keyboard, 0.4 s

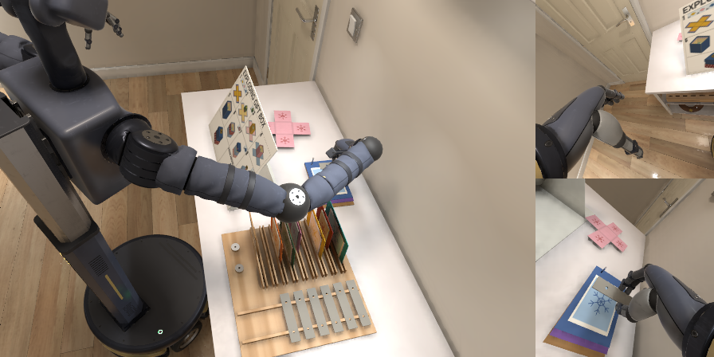R 296 893 797, -1 100 5, -16 -5 99, 22, tips 14 29 124, 24 65 125, 6 66 125, -10 43 56, -22 42 51. L -501 660 1096, 0 100 0, -66 0 -75, 96, tips 15 12 123, 21 -106 124, 4 -106 125, -13 -107 122, -28 -104 102. Base. Camera 1002, 5 78 63, 100 -6 0

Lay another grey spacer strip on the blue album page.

R> a20 f22 w60 x15
